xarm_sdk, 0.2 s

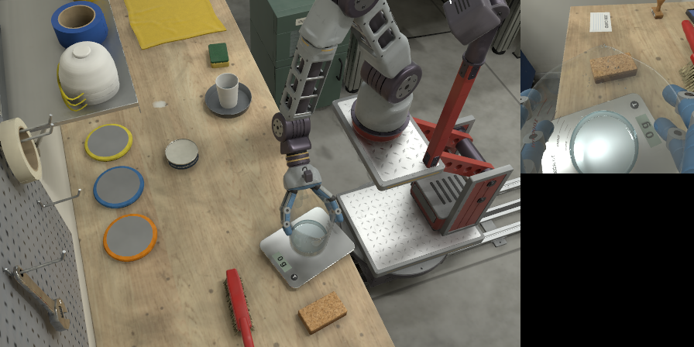R 578 298 151, 7 80 -60, 100 -7 2, 117, tips 18 -71 146, 18 62 149, -18 57 149, -18 -66 149. Camera 914 902 1318, -19 -55 -81, -95 32 0
arm.set_servo_cartesian([578.0, 297.7, 150.8, 178.0, -53.1, 87.7])
arm.set_gripper_position(788)
arm.move_thumb(18.5, -70.8, 145.6)
arm.move_index(18.4, 62.1, 148.7)
arm.move_middle(-18.4, 57.1, 148.6)
arm.move_ring(-18.4, -65.6, 148.6)

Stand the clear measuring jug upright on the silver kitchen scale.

arm.set_servo_cartesian([577.2, 299.3, 148.0, 178.1, -53.1, 88.0])
arm.set_gripper_position(689)
arm.move_thumb(18.4, -46.4, 151.2)
arm.move_index(18.4, 23.7, 152.1)
arm.move_middle(-18.4, 9.8, 143.8)
arm.move_ring(-18.4, -34.6, 152.1)
